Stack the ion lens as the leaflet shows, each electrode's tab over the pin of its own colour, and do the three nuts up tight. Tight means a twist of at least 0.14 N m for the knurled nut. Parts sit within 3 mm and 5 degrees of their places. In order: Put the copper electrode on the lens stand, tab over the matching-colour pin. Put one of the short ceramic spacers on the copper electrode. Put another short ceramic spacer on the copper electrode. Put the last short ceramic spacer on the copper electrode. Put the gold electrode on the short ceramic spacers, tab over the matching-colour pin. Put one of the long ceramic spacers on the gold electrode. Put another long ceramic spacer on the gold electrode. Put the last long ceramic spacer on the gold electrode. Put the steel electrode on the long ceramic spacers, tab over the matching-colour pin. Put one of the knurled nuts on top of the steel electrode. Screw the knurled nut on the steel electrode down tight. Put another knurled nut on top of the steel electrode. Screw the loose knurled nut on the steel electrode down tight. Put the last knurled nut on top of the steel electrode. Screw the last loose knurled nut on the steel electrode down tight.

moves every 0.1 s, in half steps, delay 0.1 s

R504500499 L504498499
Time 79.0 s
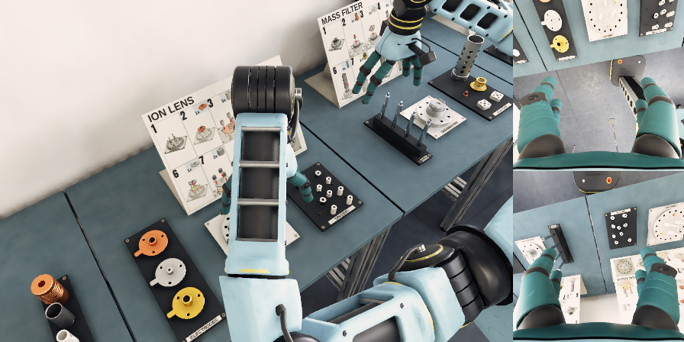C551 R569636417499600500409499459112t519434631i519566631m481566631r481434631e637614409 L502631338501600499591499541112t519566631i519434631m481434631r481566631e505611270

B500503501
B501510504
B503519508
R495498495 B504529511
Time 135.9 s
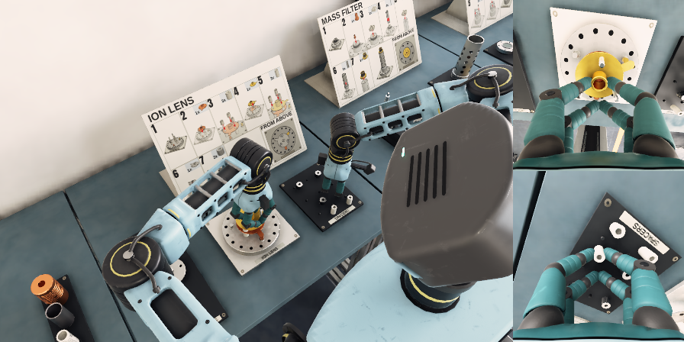C551 R549719410499600499465499406008t518489630i519513631m481506628r481494628e616631399 L493703377500600499576501565016t519517631i519485631m481495627r481508627e451644313

Lt500502500i500498500m500498500r500502500
Lt500504500i500496500m500496500r500504500
Lt500506500i500494500m500490502r500509501
Lt500506500i500494500m500487503r500511502
Lt500502500i500496500m500488503r500510503
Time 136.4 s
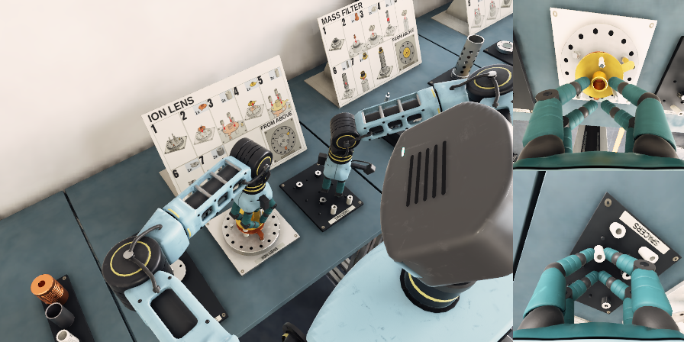C551 R549719410499600499465499406008t518489630i519513631m481506628r481494628e616631399 L493703377500600499576501565026t519522631i519480631m481489628r481513628e451644313

Lm500491502r500507502
R500488498 L499488496r500505502
R497466497 L499466496m500497501
R481442490500502500500 L480448486500494500500m500498501
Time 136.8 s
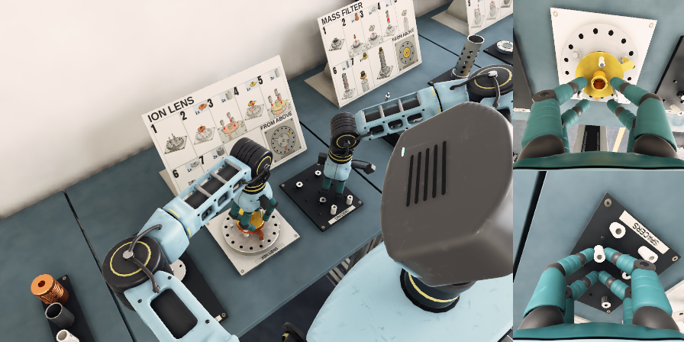C551 R549718410499600499465499406008t518489630i519513631m481506628r481494628e616631399 L493703377500600499576501565030t519523631i519477631m481479630r481521631e451644313

R454426480500504500500 L451442469500488500500
R419422470500508500500e433464512 L417454448500478500500
R385428460500512500500 L388478431500466498500
R363436453500516500500 L369506421500454498500
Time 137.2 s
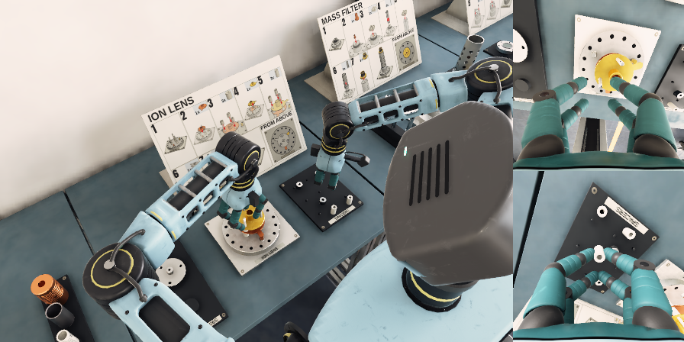C551 R543709408499600499463499407008t518489630i519513631m481506628r481494628e613627399 L487695373500600500573501569030t519523631i519477631m481477631r481522631e446641308

R353440447500518500500 L362530416500446498500
R349440446500520500500 L364544416500444498500
R349440446500522502500 L370548416500446500500
R351444448500520502500 L383548424498454500500
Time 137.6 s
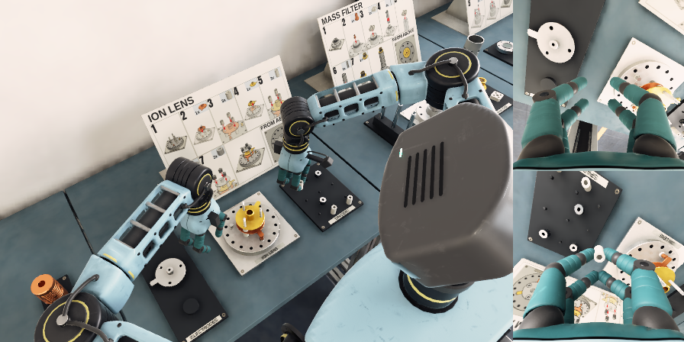C551 R517697400500600499453500412008t518489630i519513631m481506628r481494628e593622401 L463699359501600500548499588030t519523631i519477631m481477631r481522631e436642289

R358454448500518502500 L402552435498464500500
R369470454500516502500 L427554454498476500500
R387488460500512502500 L456554472
R414506468t500508497i500484492 L480542486500494502500
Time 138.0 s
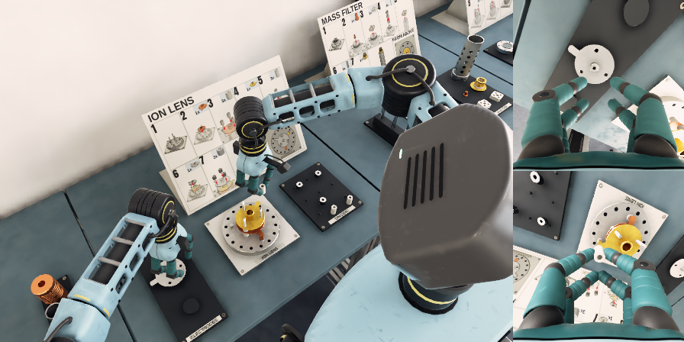C551 R493690392501600499444500417008t518489630i519513631m481506628r481494628e570621395 L447708349502600500530499596030t519523631i519477631m481477631r481522631e433644275

R443520479 L494524493
R470522489501502504500
hold
hold
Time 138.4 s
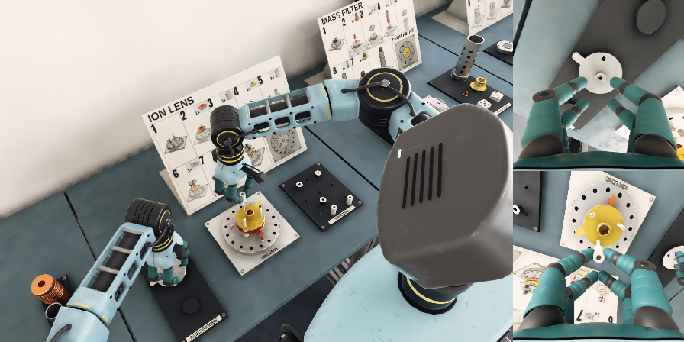C551 R483693388500600499442499419008t518489630i519512630m481506628r481494628e558624390 L445712348501600500528499596030t519523631i519477631m481477631r481522631e433646273

hold
R502500501
hold
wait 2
R504498501 L504498501
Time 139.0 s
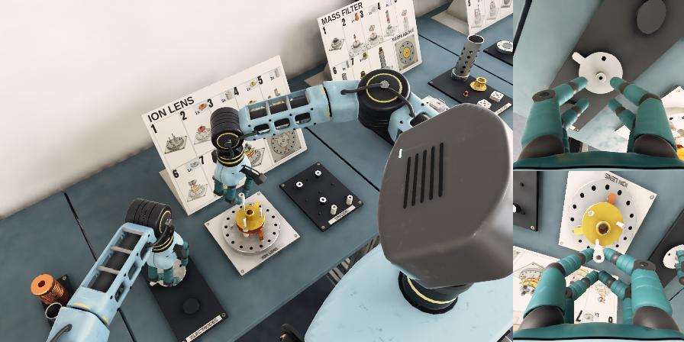C551 R483693388499600500442499419008t518489630i519512630m481506628r481494628e558624389 L445712348501600500528499596030t519523631i519477631m481477631r481522631e433646273

R507498502 L507498502
hold
hold
R504500499
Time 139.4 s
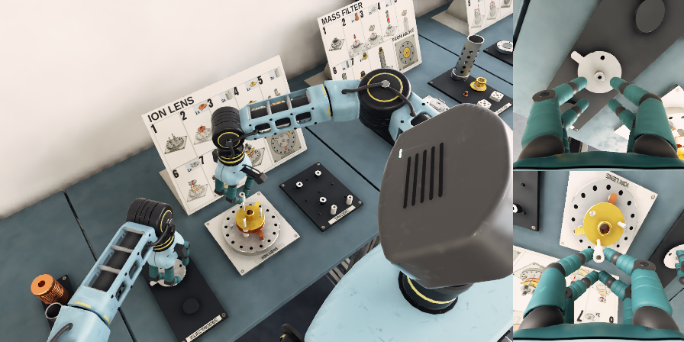C551 R484693389499600500442499419008t518489630i519512630m481506628r481494628e558624390 L446712348501600500528499596030t519523631i519477631m481477631r481522631e433646273

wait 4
R504500499
R504504499
R504506499
R504506499
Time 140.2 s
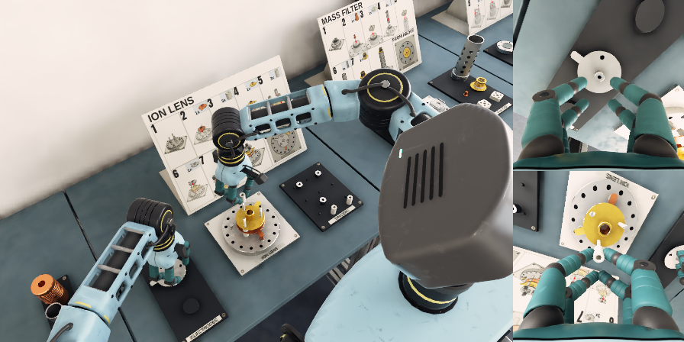C551 R484694389499600500442499419008t518489630i519512630m481506628r481494628e559624390 L446712348501600500528499596030t519523631i519477631m481477631r481522631e433646273

R504506499
R504508499
R504510499
R502510500
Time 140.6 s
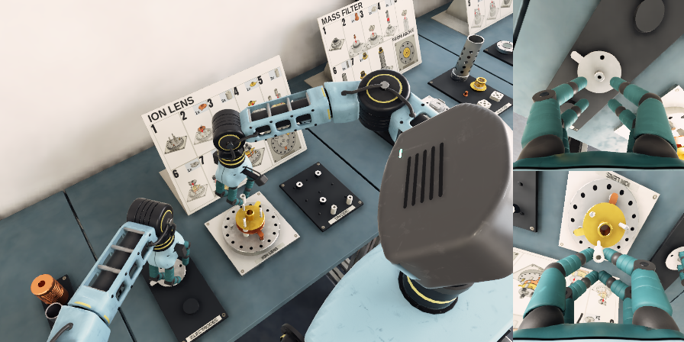C551 R484695389499600500442499419008t518489630i519512630m481506628r481494628e558625390 L446712348501600500528499596030t519523631i519477631m481477631r481522631e433646273

R502512500
R504512499
hold
R504504499
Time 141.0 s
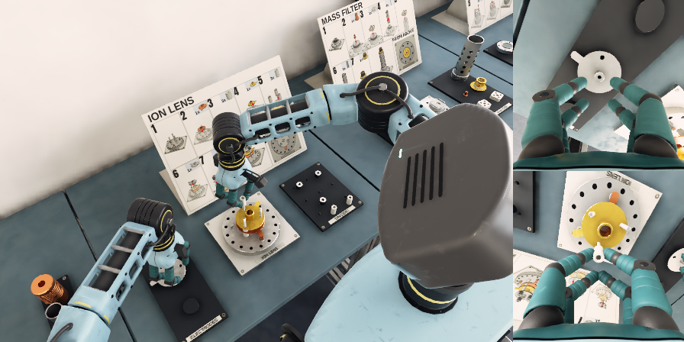C551 R484697388499600500442499419008t518489630i519512630m481506628r481494628e558626390 L446712348501600500528499596030t519523631i519477631m481477631r481522631e433646273

hold
hold
hold
R502510500
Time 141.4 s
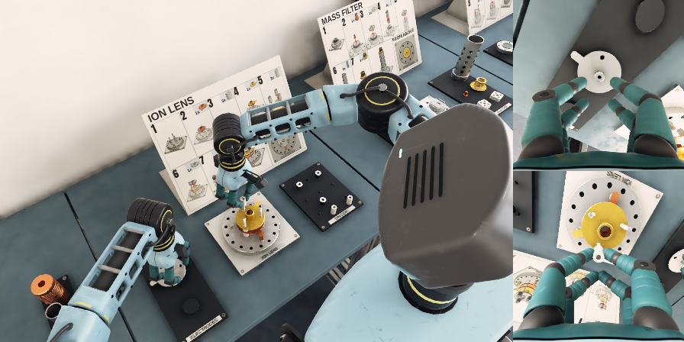C551 R484698388499600500442499419008t518489630i519512630m481506628r481494628e558626390 L446712348501600500528499596030t519523631i519477631m481477631r481522631e433646273

R502522500
R502528500
R504526499
R504522499
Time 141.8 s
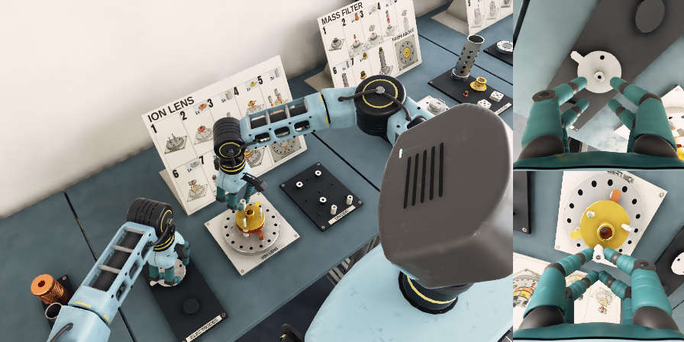C551 R483701389499600500442499419008t518489630i519512630m481506628r481494628e558628390 L446712348501600500528499596030t519523631i519477631m481477631r481522631e433646273

R503516497
hold
hold
hold
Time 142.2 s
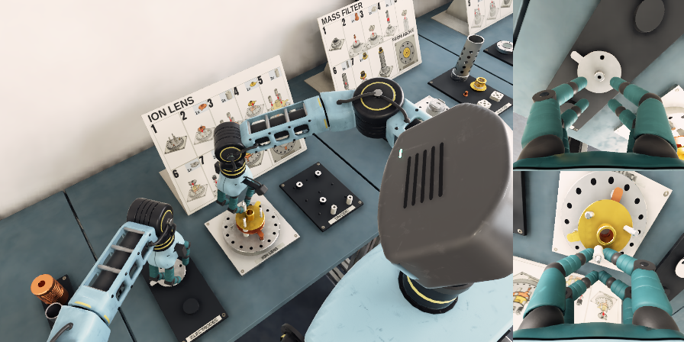C551 R484704388499600500442499419008t518488630i519512630m481506628r481494628e557629390 L446712348501600500528499596030t519523631i519477631m481477631r481522631e433646273

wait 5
Rt500505498i500492497m500495498r500505498
Rt500501500i500501500m500499500r500499500
Rt500498500i500502500m500502500r500498500
Rt500496500i500504500m500504500r500496500
Rt500493500i500506500m500509501r500492501
Rt500493500i500507500m500510501r500491501
Rt500496501i500504501m500509502r500491502
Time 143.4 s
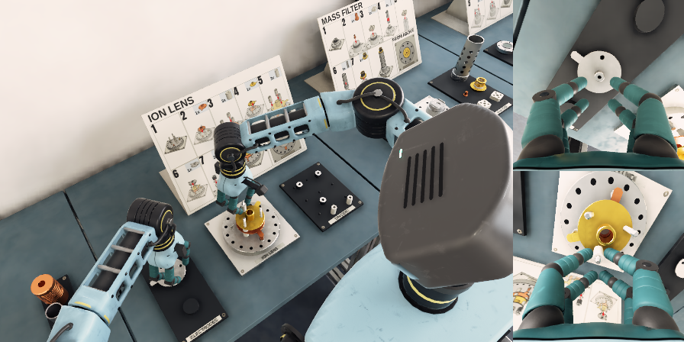C551 R484704388499600500442499419016t518484631i519516630m481510629r481490629e557629389 L446712348501600500528499596030t519523631i519477631m481477631r481522631e433646273

Rt500499500
R504488499m500504501r500496501
R504470499
R516450500500494500500
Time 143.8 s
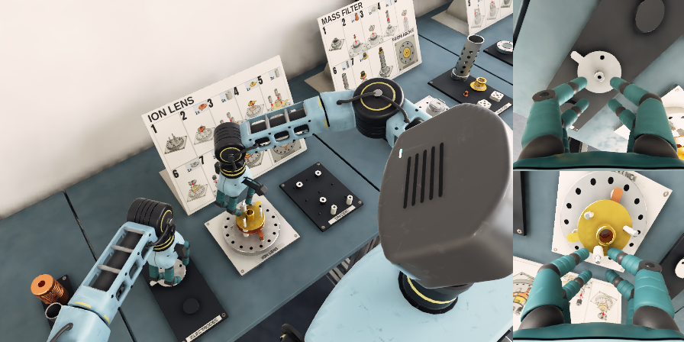C551 R484704388499600500442499419024t518480631i519520631m481518631r481482630e557629390 L446712348501600500528499596030t519523631i519477631m481477631r481522631e433646273

R540438503500482500500
R571444503500458500500e565458531
R601462502500430500500
R617486500500406498500
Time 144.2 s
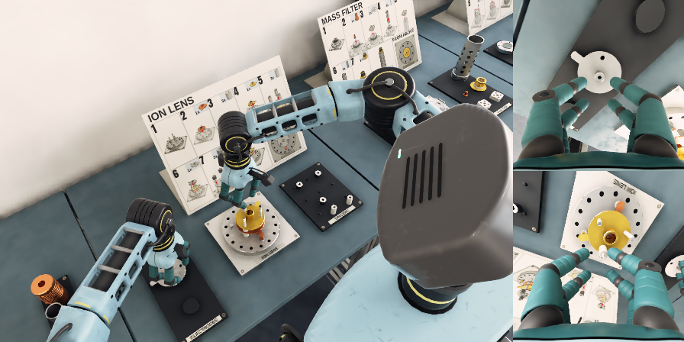C551 R488695389499600500449499414023t518481631i519520631m481519631r481481631e563624392 L445712348501600500528499596030t519523631i519477631m481477631r481522631e433646273

R621506497500394498500
R618520494500388498500
R614528493500386498500
R614532493500384498500
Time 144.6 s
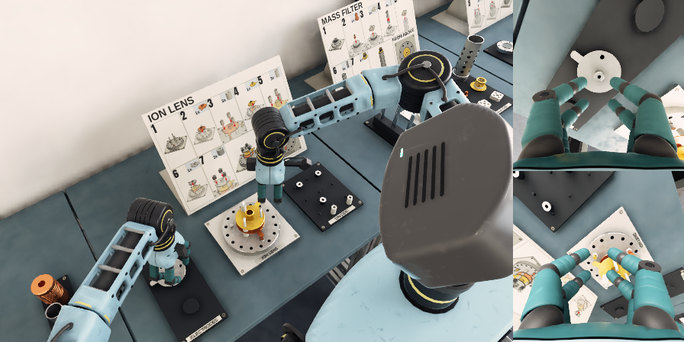C551 R507695389499600500502500400023t518481631i519520631m481520631r481481631e580621399 L446712348501600500528499596030t519523631i519477631m481477631r481522631e433646273

R617536492500384498500e599512511
R622538493500386498500
R627538496500390498500
R619542500500402498500
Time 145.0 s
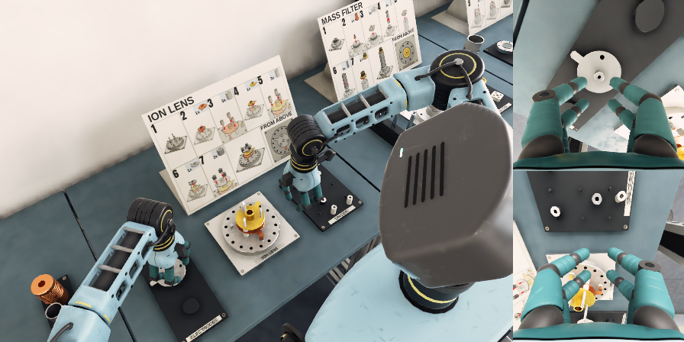C551 R522699388499600500556500417023t518481631i519520631m481520631r481481631e597624401 L446712348501600500528499596030t519523631i519477631m481477631r481522631e433646273

R605548501500420498500
R579550501500446498500
R549548500500470498500
R524538498
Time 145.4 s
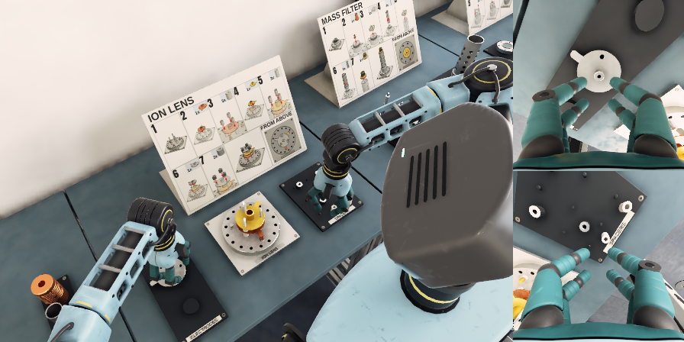C551 R542708389500600499592500460023t518481631i519520631m481520631r481481631e614628399 L446712348501600500528499596030t519523631i519477631m481477631r481522631e433646273

R510524500
R504510499
hold
hold
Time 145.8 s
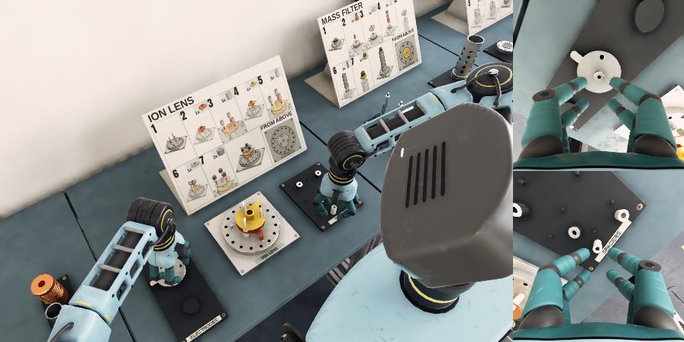C551 R545713389501600499594499465023t518481631i519520631m481520631r481481631e616630399 L446712349501600500528499596030t519523631i519477631m481477631r481522631e433646273

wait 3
R500498498
R498498499
hold
R500500498
hold
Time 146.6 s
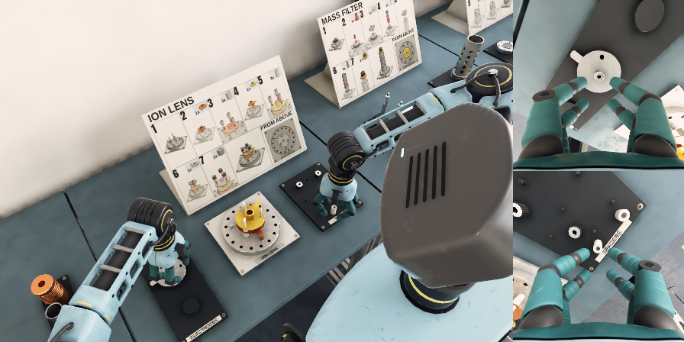C551 R545713389501600499594499465023t518481631i519520631m481520631r481481631e615630399 L446712348501600500528499596030t519523631i519477631m481477631r481522631e433646273

hold
R502514500
R502530500
R502536500
R502534500
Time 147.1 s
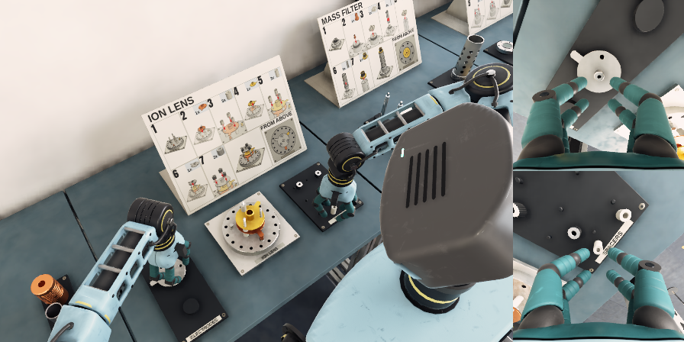C551 R544715389501600499594499465023t518481631i519520631m481520631r481481631e615631399 L446712348501600500528499596030t519523631i519477631m481477631r481522631e433646273

R502522500
hold
hold
hold
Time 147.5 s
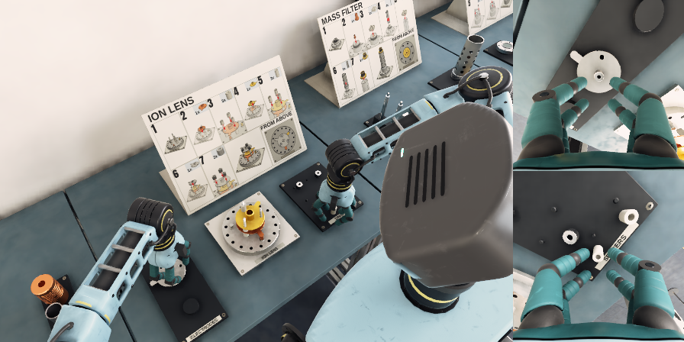C551 R545719389501600499594499465023t518481631i519520631m481520631r481481631e614632400 L446712349501600500528499596030t519523631i519477631m481477631r481522631e433646273

hold
Rt500504500i500494499m500496500r500509500
R500500498i500494499
Rt500504500i500495499m500496500r500504500
Rt500504500i500496500m500496500r500504500
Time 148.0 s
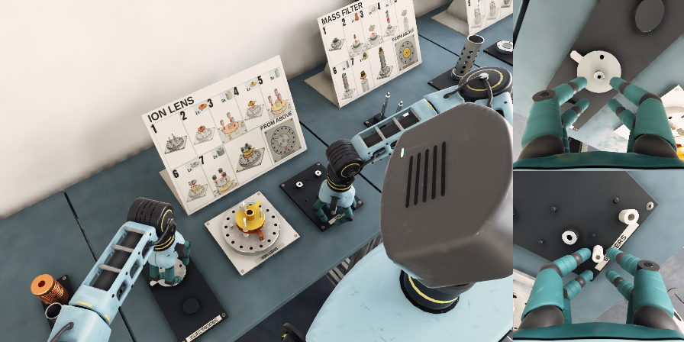C551 R545719389501600499594499465017t518483631i519517631m481517631r481486631e614632400 L446712348501600500528499596030t519523631i519477631m481477631r481522631e433646273

Rt500504500i500496500m500496500
Rt500504500m500496500
Rt500501500i500499500m500499500r500501500
Rt500504498i500493497m500495497r500506497
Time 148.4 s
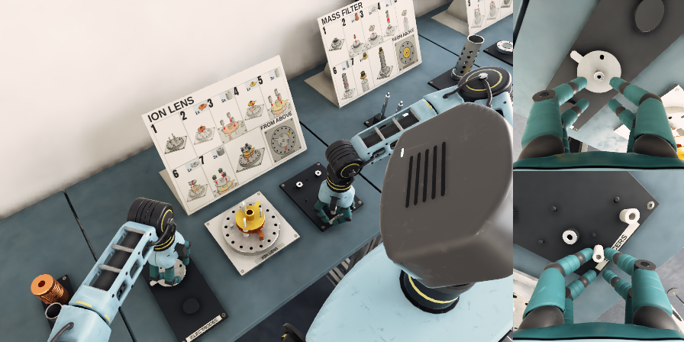C551 R544719389501600499594499465011t518486631i519514631m481514631r481489631e613633400 L446712348501600500528499596030t519523631i519477631m481477631r481522631e433646273

Rt500507496i500487494m500489495r500511495
Rt500510496i500484493m500486494r500514494
Rm500490495
Rm500491496r500509496
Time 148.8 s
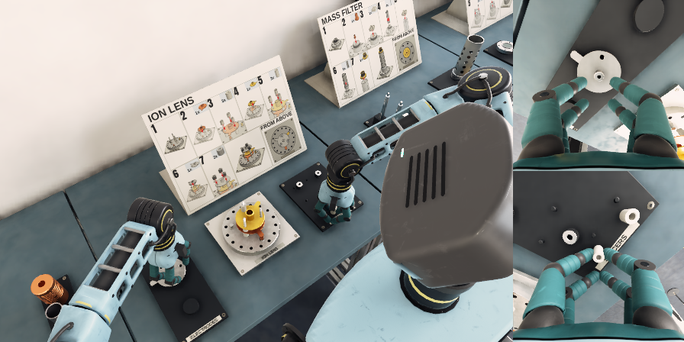C551 R544719389501600499594499465009t518488630i519513630m481508628r481495628e613633400 L446712348501600500528499596030t519523631i519477631m481477631r481522631e433646273

hold
hold
R500478500e496486499
R495458497
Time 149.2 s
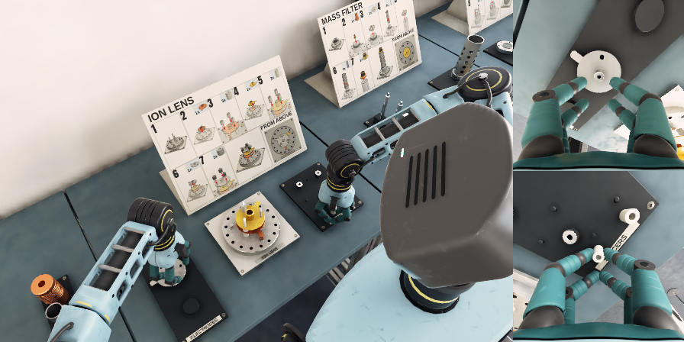C551 R544719389501600499594499465008t518488630i519512630m481507628r481495628e613633400 L446712348501600500528499596030t519523631i519477631m481477631r481522631e433646273

R477434491
R454422480
R419420470
R390426461
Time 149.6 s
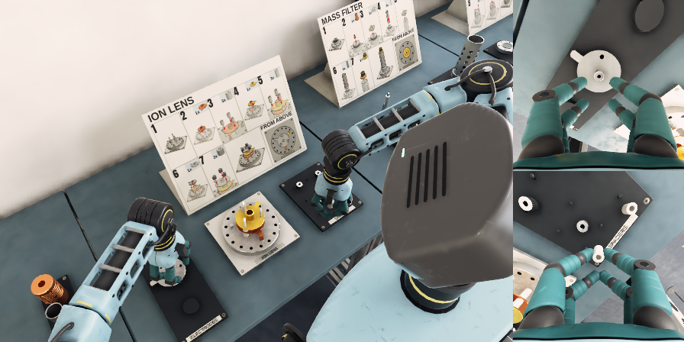C551 R540709387500600499594499465008t518488630i519512630m481507628r481495628e612628400 L446712348501600500528499596030t519523631i519477631m481477631r481522631e433646273

R370432456
R364436451e360470493
R362436449
R364438449
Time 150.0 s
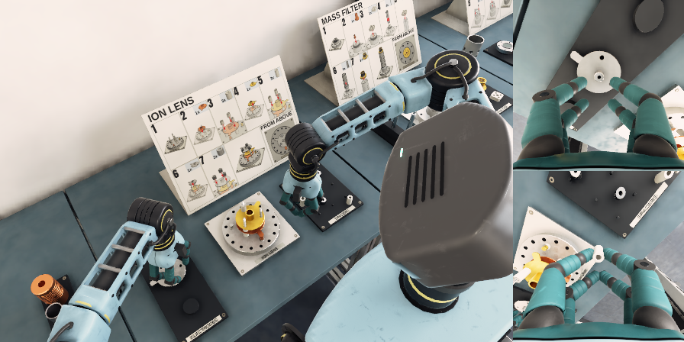C551 R519698381502600499594498465008t518488630i519512630m481507628r481495628e593623401 L446712349501600500528499596030t519523631i519477631m481477631r481522631e433646273

R368450450
R374466455
R390486461
R408502467
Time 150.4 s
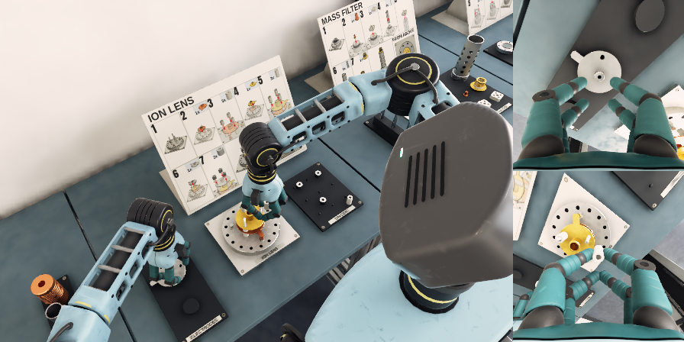C551 R500691374502600499594498465008t518488630i519512630m481507628r481495628e571621396 L446712348501600500528499596030t519523631i519477631m481477631r481522631e433645273

R437516478
R462524487
R484520496
hold
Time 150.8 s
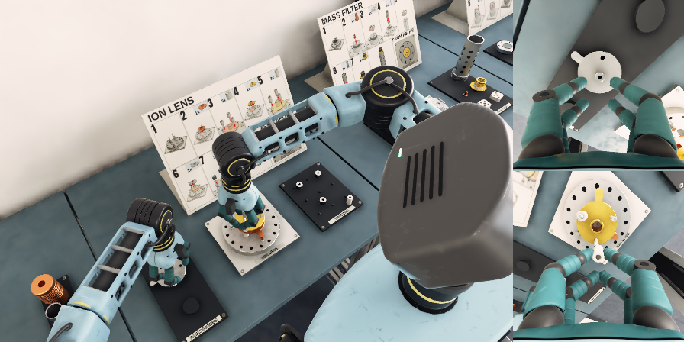C551 R486693369502600499594498465008t518488630i519512630m481507628r481495628e559623390 L446712348501600500528499596030t519523631i519477631m481477631r481522631e433645273

hold
hold
hold
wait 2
R504500501
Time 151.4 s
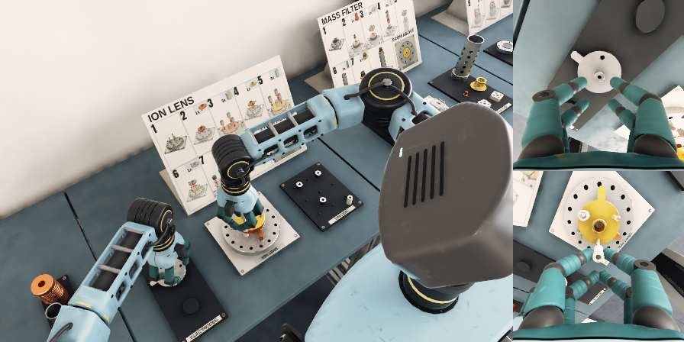C551 R486694369501600499594499465008t518488630i519512630m481507628r481495628e559624390 L446712348501600500528499596030t519523631i519477631m481477631r481522631e433645273

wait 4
R502498501
R502500501
R502502501
R502504500
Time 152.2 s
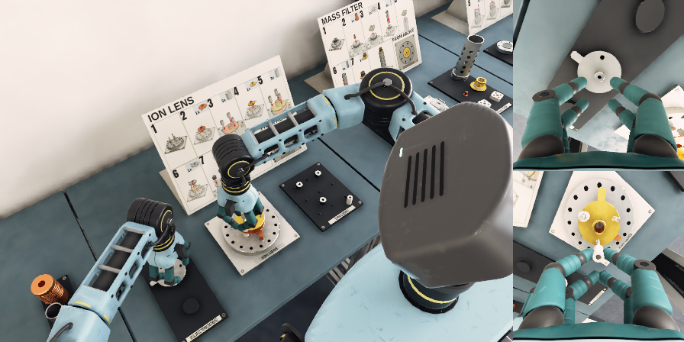C551 R486694370501600499594499465008t518488630i519512630m481507628r481495628e559624390 L446712348501600500528499596030t519523631i519477631m481477631r481522631e433645273

R502504500
R504506499
R504508499
R504508499
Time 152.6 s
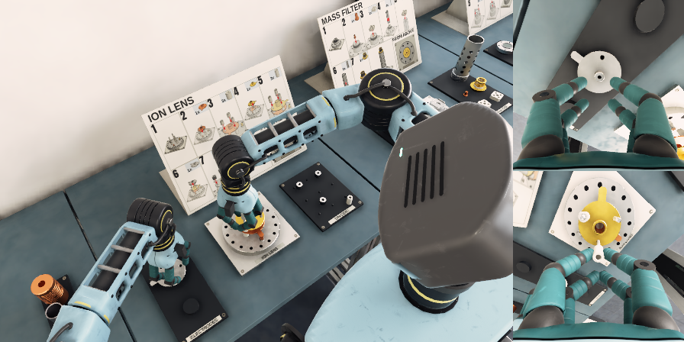C551 R486694370501600499594499465008t518488630i519512630m481507628r481495628e559624390 L446712348501600500528499596030t519523631i519477631m481477631r481522631e433645273

R504510499
R504512499
R502512500
R502508501
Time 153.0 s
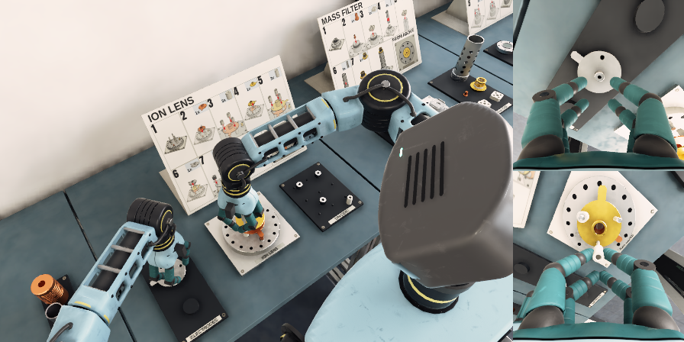C551 R486696370501600499594499465008t518488630i519512630m481507628r481495628e558625390 L446712348501600500528499596030t519523631i519477631m481477631r481522631e433645273

hold
hold
hold
R504506499
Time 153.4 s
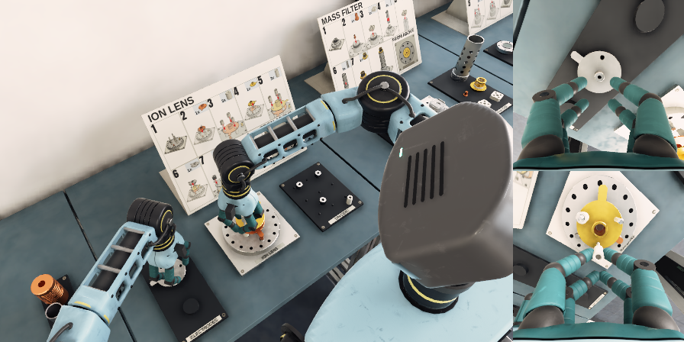C551 R486697370501600499594499465008t518488630i519512630m481507628r481495628e558626390 L446712348501600500528499596030t519523631i519477631m481477631r481522631e433645273

R502512500
R502520500
R502524500
R504524499
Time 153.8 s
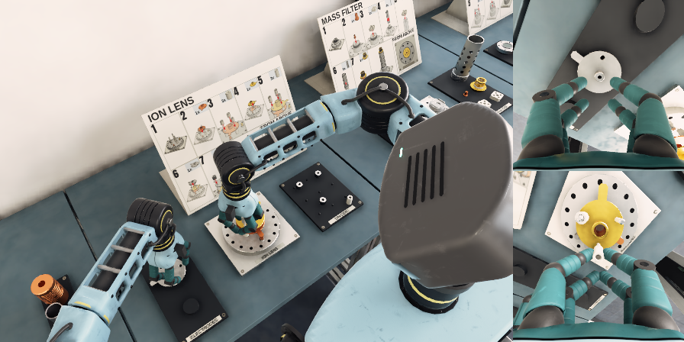C551 R486699370501600499594499465008t518488630i519512630m481507628r481495628e558627390 L446712348501600500528499596030t519523631i519477631m481477631r481522631e433645273

R504522499
R502518500
R502512500
hold
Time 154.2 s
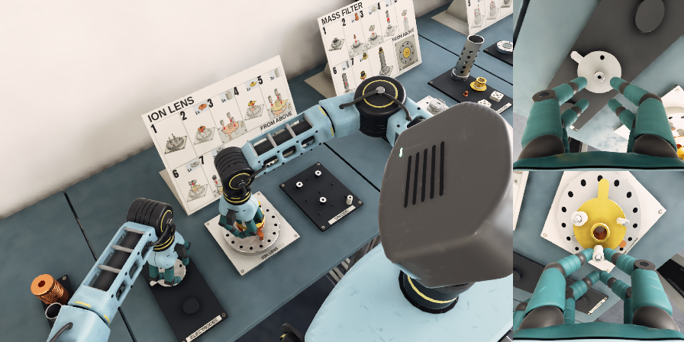C551 R486703370501600499594499465008t518488630i519512630m481507628r481495628e558629390 L446712348501600500528499596030t519523631i519477631m481477631r481522631e433645273

R504502499
hold
hold
hold
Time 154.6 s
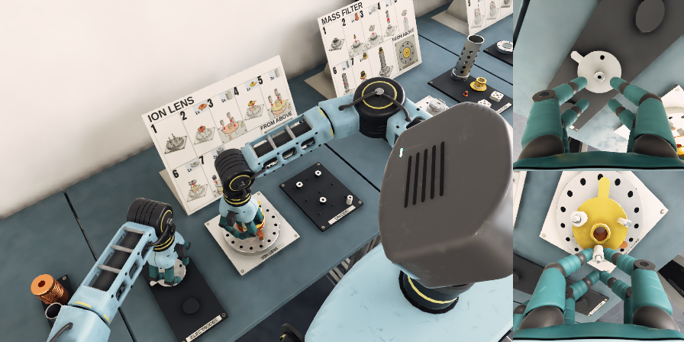C551 R486704370501600499594499465008t518488630i519512630m481507628r481495628e557629390 L446712348501600500528499596030t519523631i519477631m481477631r481522631e433645273

Rt500505498i500493497m500496498r500504498
Rt500501500i500501500m500501500r500501500
Rt500498500i500502500m500502500r500498500
Rt500496500i500504500m500504500r500496500
Rt500493500i500506500m500506501r500490501
Rt500493501i500506501m500508502r500489502
Rt500496501i500504501m500508502r500490502
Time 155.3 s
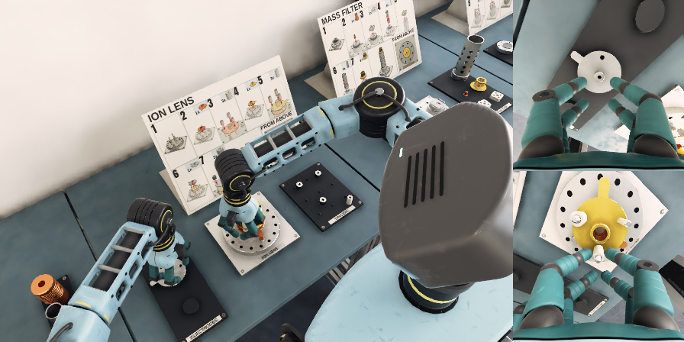C551 R486704370501600499594499465016t518484630i519516630m481511629r481492629e557629390 L446712348501600500528499596030t519523631i519477631m481477631r481522631e433645273

Rr500493501
R502488500m500504501r500496501
R504470499
R517450504
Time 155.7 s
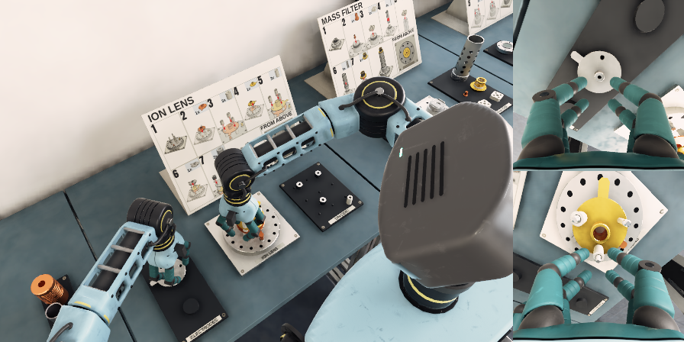C551 R486703370501600499594499465024t518480631i519520631m481519631r481481631e557629390 L446712348501600500528499596030t519523631i519477631m481477631r481522631e433645273

R540436513
R572442526r500499500
R607464540e597466542
R631492548
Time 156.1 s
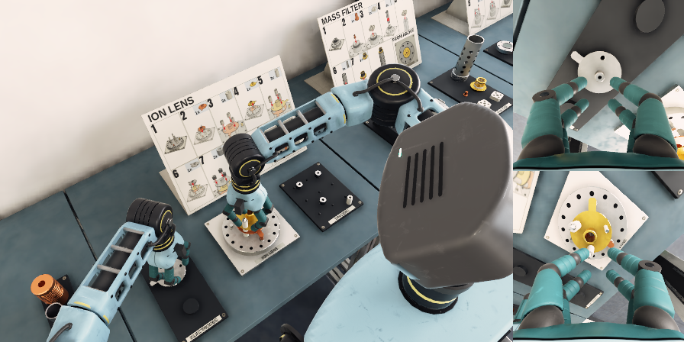C551 R493694372500600499594500465024t518480631i519520631m481519631r481481631e563624393 L446712348501600500528499596030t519523631i519477631m481477631r481522631e433645273

R645512553500500498500
R649524554
R651532554
R651538552
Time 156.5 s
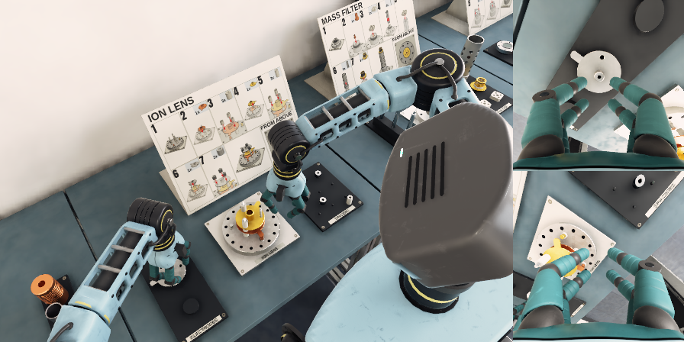C551 R515696381500600500594500465024t518480631i519520631m481519631r481480631e585622400 L446712348501600500528499596030t519523631i519477631m481477631r481522631e433646273

R651540552
R648538548e648524482
R641536548e639524470
R625538541e621524464
